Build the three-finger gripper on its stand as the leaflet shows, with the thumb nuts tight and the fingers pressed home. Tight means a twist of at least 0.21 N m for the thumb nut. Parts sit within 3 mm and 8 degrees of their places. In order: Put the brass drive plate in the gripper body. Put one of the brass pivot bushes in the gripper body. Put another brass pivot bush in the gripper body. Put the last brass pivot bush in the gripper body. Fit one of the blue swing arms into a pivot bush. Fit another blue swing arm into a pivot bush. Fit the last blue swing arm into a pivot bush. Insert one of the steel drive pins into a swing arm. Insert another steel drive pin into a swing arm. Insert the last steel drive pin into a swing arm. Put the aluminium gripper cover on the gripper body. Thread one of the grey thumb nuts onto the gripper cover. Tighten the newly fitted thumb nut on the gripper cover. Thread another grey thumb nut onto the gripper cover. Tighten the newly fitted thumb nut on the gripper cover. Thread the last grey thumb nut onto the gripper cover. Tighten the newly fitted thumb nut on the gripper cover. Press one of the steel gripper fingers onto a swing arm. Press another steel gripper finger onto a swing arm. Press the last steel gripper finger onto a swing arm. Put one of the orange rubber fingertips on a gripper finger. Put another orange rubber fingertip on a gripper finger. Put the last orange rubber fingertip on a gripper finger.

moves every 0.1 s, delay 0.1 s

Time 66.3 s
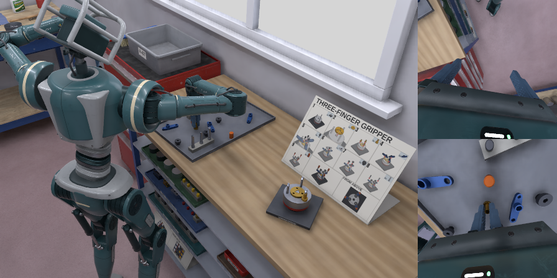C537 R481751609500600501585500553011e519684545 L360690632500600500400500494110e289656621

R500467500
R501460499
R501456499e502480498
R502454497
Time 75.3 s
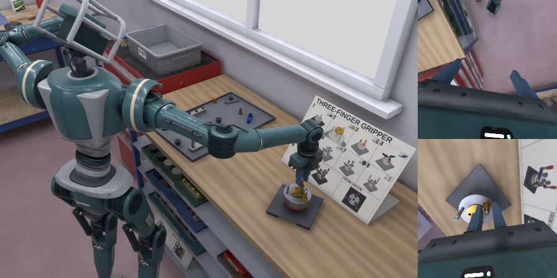C537 R576733495500600501585500553022e505672472 L360690631500600500400500494110e288655621

R498470504
R495466510
R489473524
R485485537e502501502
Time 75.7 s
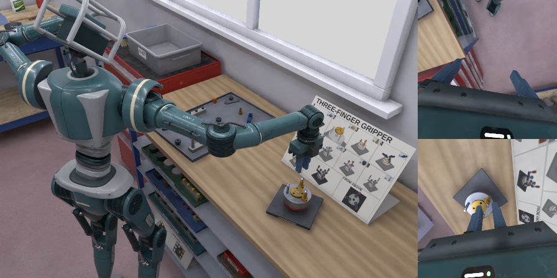C537 R574720499500600501585500553022e504670472 L360690631500600500400500494110e288655621

R483495544
R483501545501500501504
R483502543
R482501543500500500500
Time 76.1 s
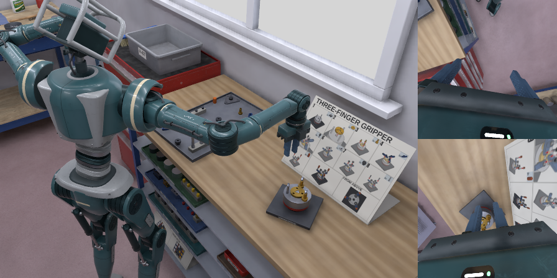C537 R567718518499600501585500553026e506670474 L360690632500600500400500494110e288655621

R483502543
R484503545
R484503545
R483502545
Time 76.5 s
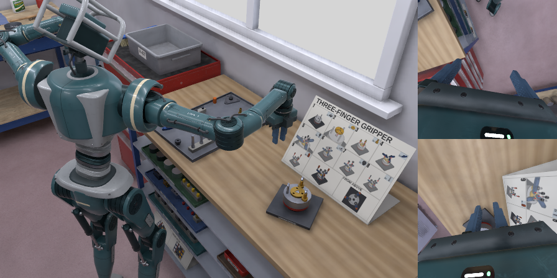C537 R560719537500600501585500553026e510670479 L360690631500600500400500494110e288655621

R484502544
R485503543
R484503544
R483503545
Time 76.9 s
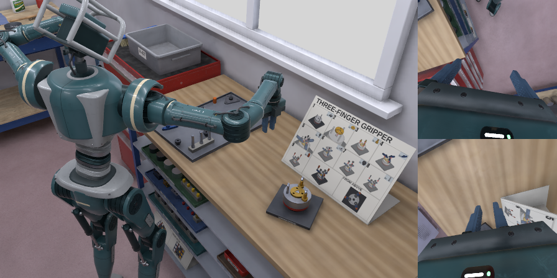C537 R553720557499600501585500553026e516671490 L360690631500600500400500494110e288655621

R484502546
R486502546
R488502545
R489503545
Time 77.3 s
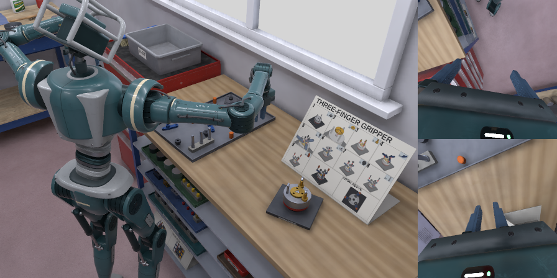C537 R546721578499600501585500553026e521673505 L360690632500600500400500494110e288655621

R489504546e504501541
R490504547
R491503547
R491504546
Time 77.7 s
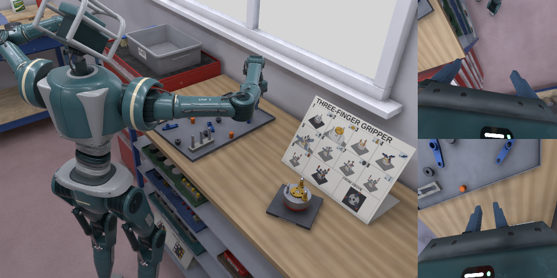C537 R542723598499600501585500553026e523674523 L360690632500600500400500494110e288654621

R491503546501500500500e493499544
R492503546 Le501503500
R492503546e486500546
R492505545 Le501502500
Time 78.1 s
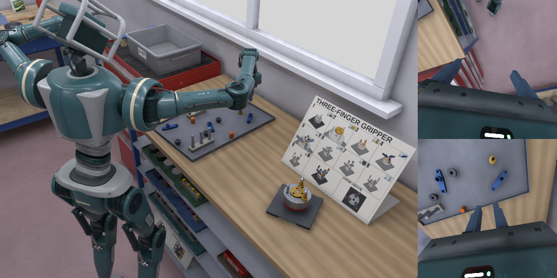C537 R538725619499600501585501553026e520675544 L360691631500600500400500494110e288654621

R492510544e478500546
R492521539 Le501503500
R495528528e479509532
R498536514
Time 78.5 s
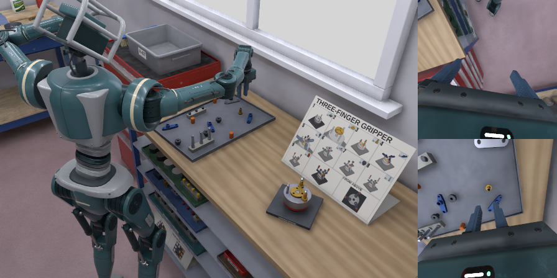C537 R535731637499600501585501553026e511676565 L360691631500600500400500494110e288654621

R500532505
R499528500
R500518500
R501511500
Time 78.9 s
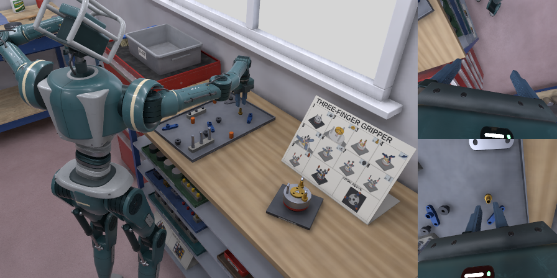C537 R534744640499600501585500553026e506682570 L360690631500600500400500494110e288654621

hold
R500501500
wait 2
R500501501
R500502501
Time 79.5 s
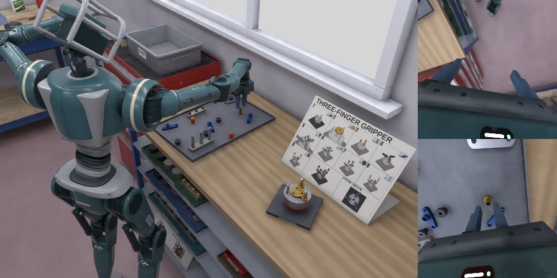C537 R534745640499600502585500553026e506683570 L360690632500600500400500494110e288654621

R500503502
R500504503
R500506503
R500508502
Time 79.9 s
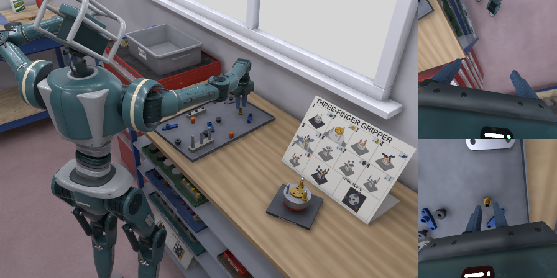C537 R534747641499600502585500553026e504684572 L360690631500600500400500494110e288654621

R499509502
R499509501
R500507500
R500505501
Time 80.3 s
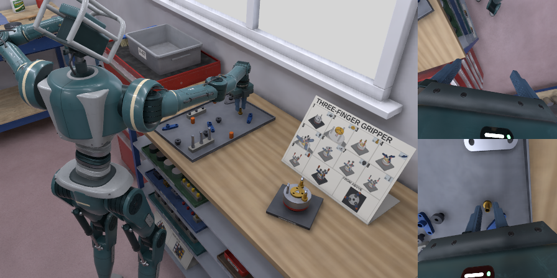C537 R534750641499600501585500553026e502685574 L360690632500600500400500494110e288654621

R500504501
hold
hold
R500500500500500500474
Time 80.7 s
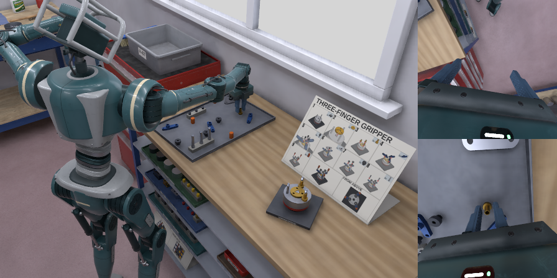C537 R534752641499600502585500553026e501686575 L360690632500600500400500494110e288654621

hold
hold
hold
hold
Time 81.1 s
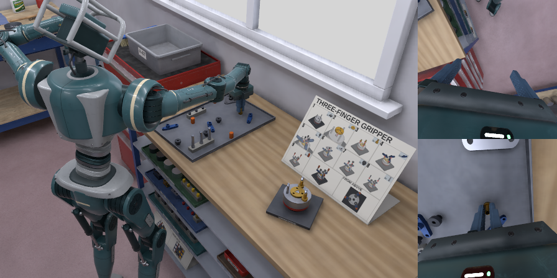C537 R534752641499600502585500553011e501686575 L360690632500600500400500494110e288654621

hold
R500497500
R501492500
R501485500
R501478500
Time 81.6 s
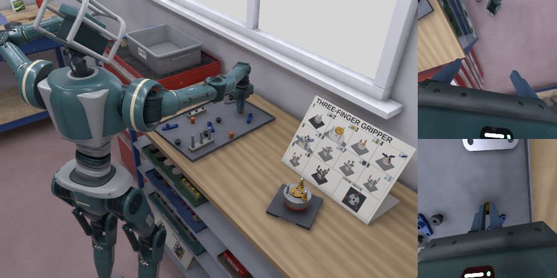C537 R534751641499600501585500553011e502685575 L360690632500600500400500494110e288654621

R501470500
R501463499
R500458495
R500458489
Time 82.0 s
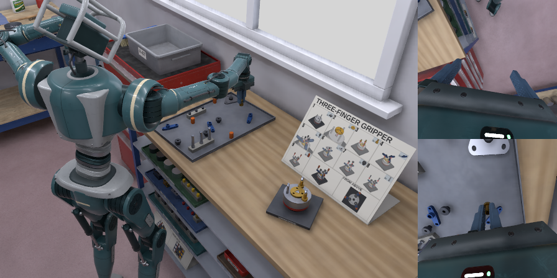C537 R535738641499600502585500553011e505680572 L360690632500600500400500494110e288654621

R502466477
R505477465
R506487458
R507494456
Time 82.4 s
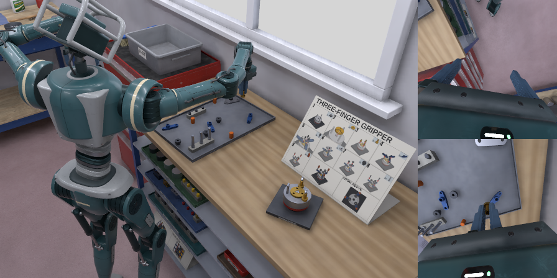C537 R536723632500600502585499553011e514674559 L360690632500600500400500494110e288654621

R507498454
R507499453
R506499452
R506499452
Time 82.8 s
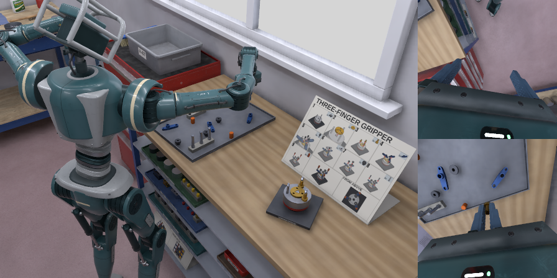C537 R539721612500600502585499553011e522674538 L360690632500600500400500494110e288654621

R507498453
R507498453
R508498453
R508498454
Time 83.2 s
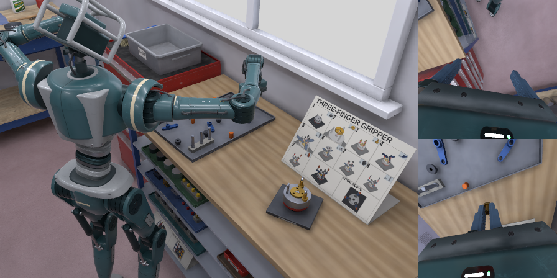C537 R541720590500600502585499553011e523673517 L360690632500600500400500494110e288654621

R508497455
R509496454
R509497455
R509499455e487499466
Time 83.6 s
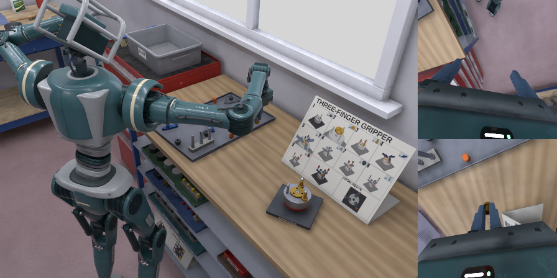C537 R544719572499600502585500553011e519672499 L360690632500600500400500494110e288654621

R510499455499500500500
R510498456
R509496455e483500471
R509496455 Le500499500
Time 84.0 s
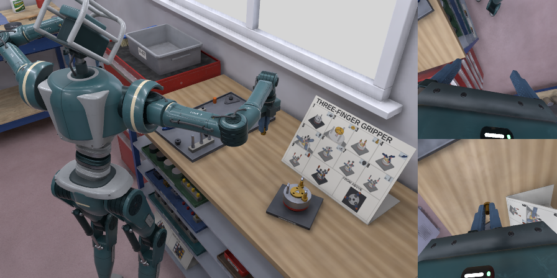C537 R549718550499600501585500553011e513670484 L360690632500600500400500494110e289655621

R510497455e482501474
R510498455
R510498455
R511495455e484499481
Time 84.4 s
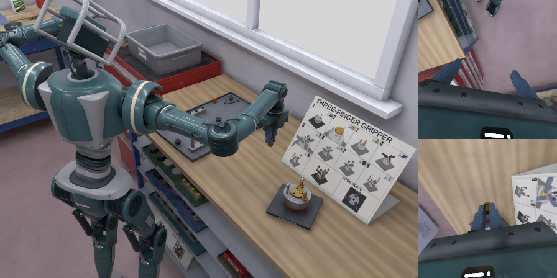C537 R553717529499600501585500553011e505671472 L360690631500600500400500494110e289656621

R511495455
R511497455
R512498454
R512497456e490501491
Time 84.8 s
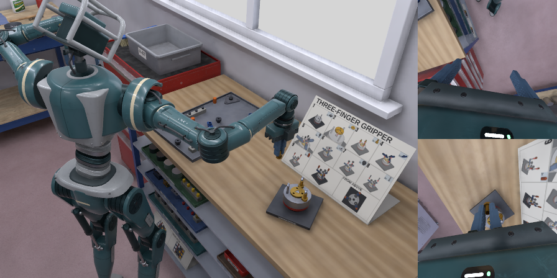C537 R557715509499600501585500553011e497670465 L360690631500600500400500494110e288654621

R510500459
R507506463
R504513475
R502518488
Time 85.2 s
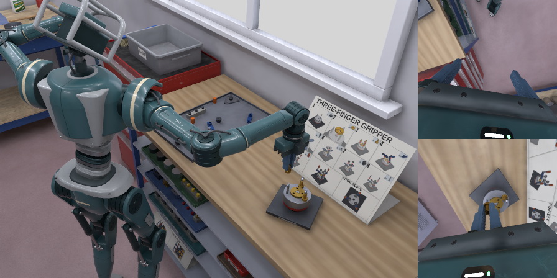C537 R561715491499600501585500553011e493670461 L360690631500600500400500494110e288654621

R501515496
R500509499e499506499
R500504500
hold
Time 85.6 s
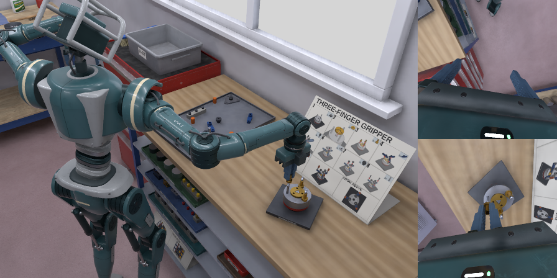C537 R562722487499600501585500553011e492671460 L360690632500600500400500494110e288654621

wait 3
R500500501
hold
R500501501
R499502501
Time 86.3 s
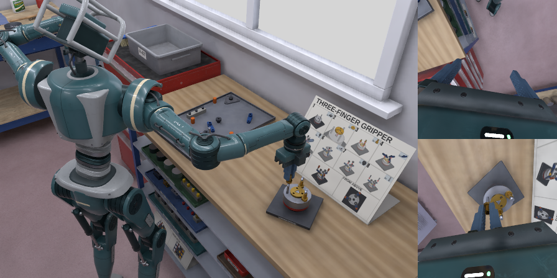C537 R562722488499600501585500553011e492672461 L360690632500600500400500494110e288654621

R499503501
R500503500
R500502500
R500502500
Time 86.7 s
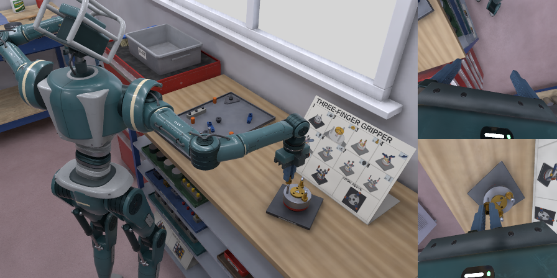C537 R562723488499600501585500553011e492672460 L360690632500600500400500494110e288654621

hold
R500501500
R500502500
R500503500
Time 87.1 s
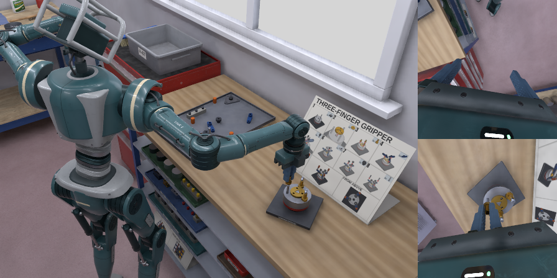C537 R562724488499600501585500553011e492672460 L360690632500600500400500494110e288654621

R500505500
R500507500
R500499501
R500494501
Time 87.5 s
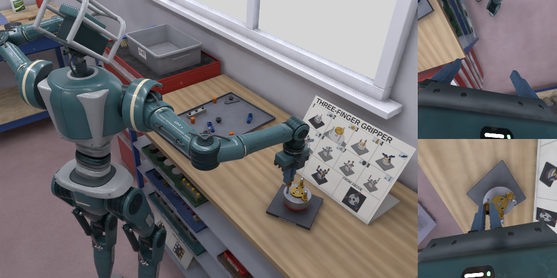C537 R562726488499600501585500553011e492672460 L360690631500600500400500494110e288654621

hold
hold
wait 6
R499501500
R499502500
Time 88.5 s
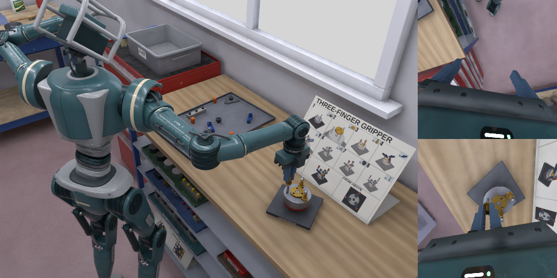C537 R562724488499600501585500553011e492672461 L360690631500600500400500494110e288654621

hold
R500503500
hold
R499504501
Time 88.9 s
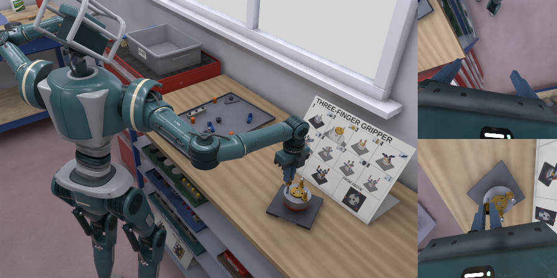C537 R562725488500600501585500553011e492672460 L360690631500600500400500494110e288654621

R499503501
R499503501
R499505501
R499506501
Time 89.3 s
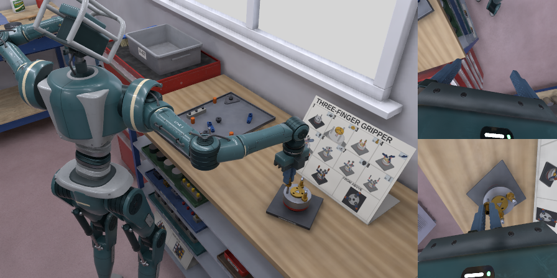C537 R562726488500600501585500553011e492672460 L360690631500600500400500494110e288654621

R499506501
R499506501
R499506501
R499506501
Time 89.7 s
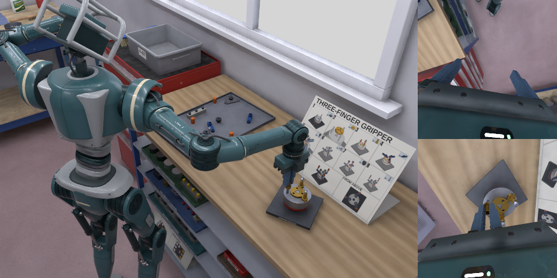C537 R562729488500600501585500553011e492672460 L360690631500600500400500494110e288654621

R499506501
R499505501
R499505501
R499506501
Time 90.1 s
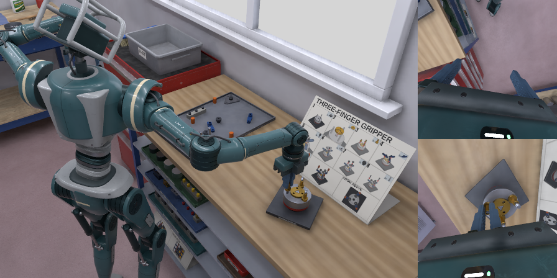C537 R562731488500600501585500553011e492673460 L360690631500600500400500494110e288654621

R499506501
R499505501
R499505501
R499506502
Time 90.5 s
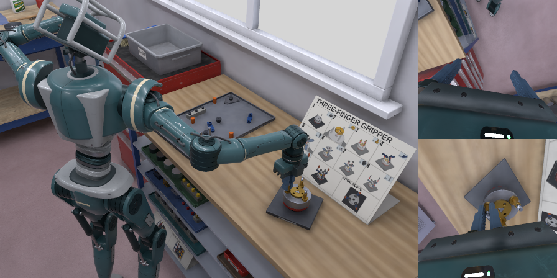C537 R562734488500600501585500553011e492673461 L360690631500600500400500494110e288654621

R499506502
R499504502
R499502502
R499503501e499505500
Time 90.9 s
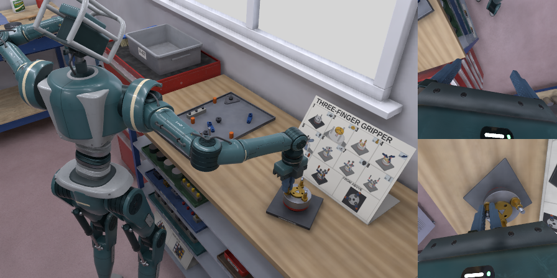C537 R562736488500600501585500553011e492673461 L360690631500600500400500494110e288654621

R499504501
R499505501
R500500500500500500500 L501500500
R500500501
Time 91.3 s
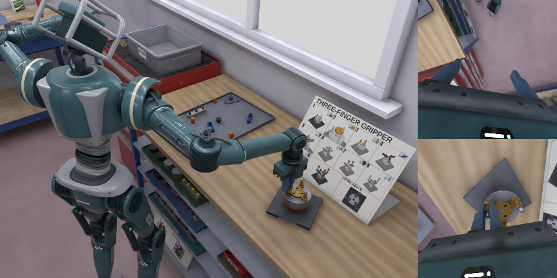C537 R562736488500600501585500553011e492675461 L360690631500600500400500494110e288653621

hold
hold
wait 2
R499500501500500500515
R499500501500500500511
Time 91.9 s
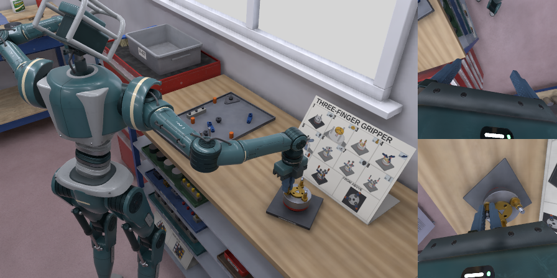C537 R562736488500600501585500553011e492674461 L361690631500600500400500494110e288653621

hold
hold
hold
hold
R500497500e500505500 Le501505500
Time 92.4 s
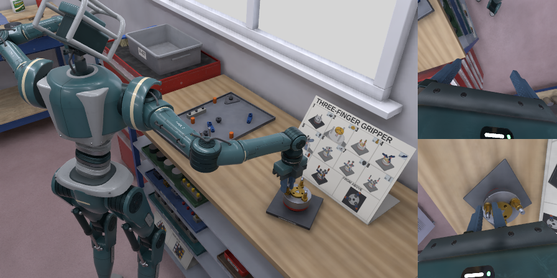C537 R562736488500600501585500553022e492674461 L361690631500600500400500494110e288653621

R500492500
R500484500
R500477500
R498471504
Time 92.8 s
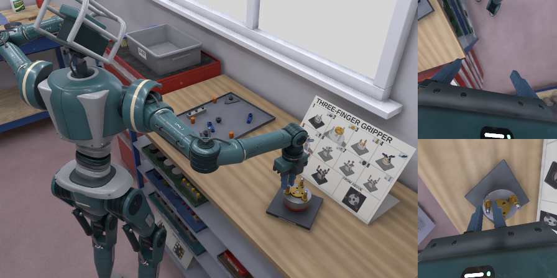C537 R562730488500600501585499553022e492675460 L361690632500600500400500494110e289655621

R495468511e501495501
R488475524500501501500
R481486535
R478496541500502500500
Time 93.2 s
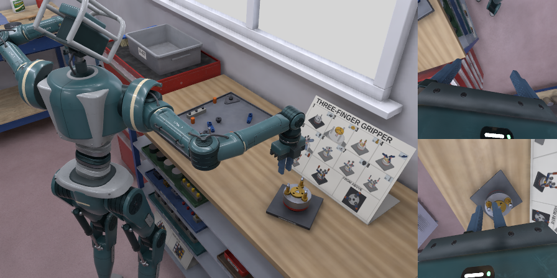C537 R558719496499600501585500552022e492672460 L361690631500600500400500494110e289654621

R477502543500503500508e504502503
R477504542
R477504541500502501500
R478503542500503500500
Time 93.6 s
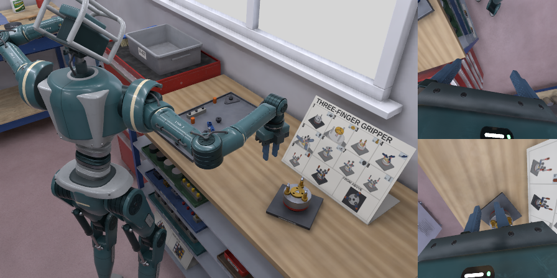C537 R548719514500600501587500549030e494672462 L361690631500600500400500494110e289655621

R478502544501503500500e515503513
R478502545501503501500
R478503544
R478504543500502500500
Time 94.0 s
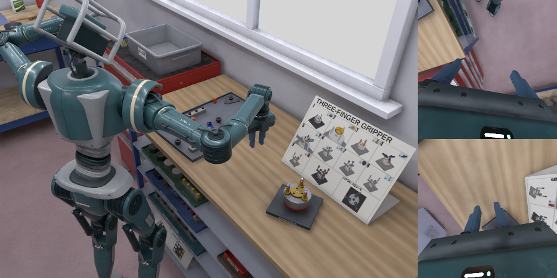C537 R538720534499600501589500545030e500672468 L361690631500600500400500494110e289655621

R478503543501503500500
R478503543501503500500
R478503542500503500500
R478503542500502500500
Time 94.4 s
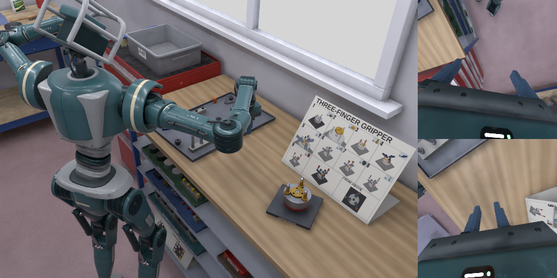C537 R529722553500600501591500542030e510672479 L361690631500600500400500494110e289655621

R478503542501502500500
R477503541501503500500
R477503541500503501500
R478503542500502501500
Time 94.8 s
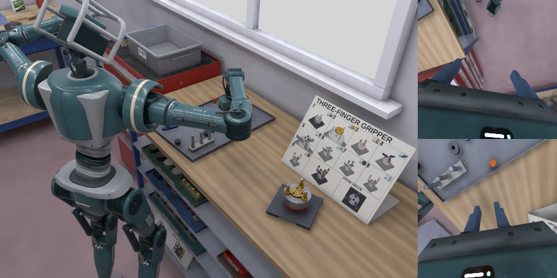C537 R519723572500600501593500538030e518672494 L361690631500600500400500494110e289655621

R479502543501502500500e510499545
R479502543501503500500
R478503543500503500500
R477505542500502500500e501500547
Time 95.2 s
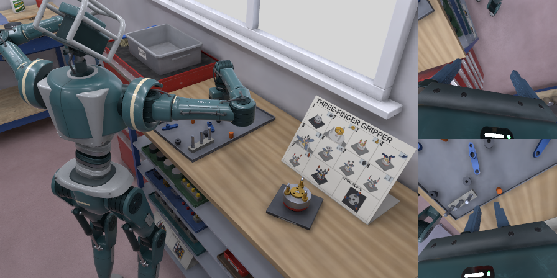C537 R509724591499600501594500534030e523673514 L361690631500600500400500494110e288654621

R478506541501502500500 Le500503500
R480515538501503500500e495503541
R483525534 Le500502500
R489533524e494509525
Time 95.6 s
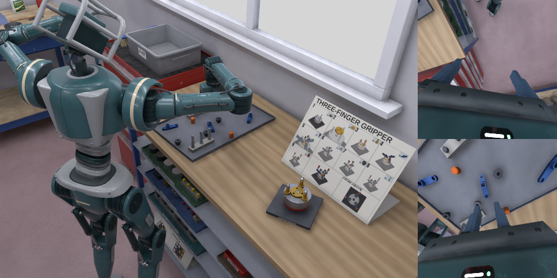C537 R500729609499600501595501530030e522674535 L361690632500600500400500494110e288654621

R494538511 Le500503500
R498531504e498508505 L500499500
R500526500
R500516500
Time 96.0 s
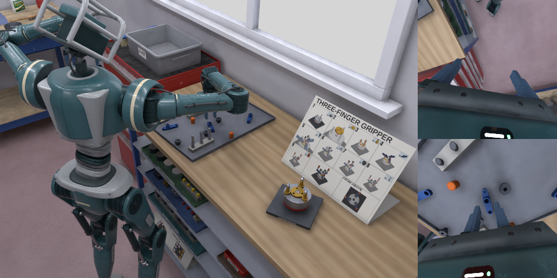C537 R498743614499600501595501530030e520679543 L360690631500600500400500494110e288654621

R500510499
R500504499
R500501499500501500500
R500500500
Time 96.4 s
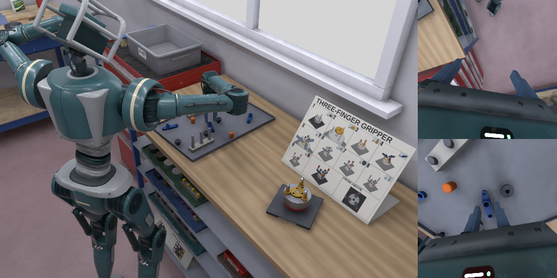C537 R498748614499600502595500530030e520681543 L360690632500600500400500494110e288654621

hold
hold
R499501500
R499502501
R498505502
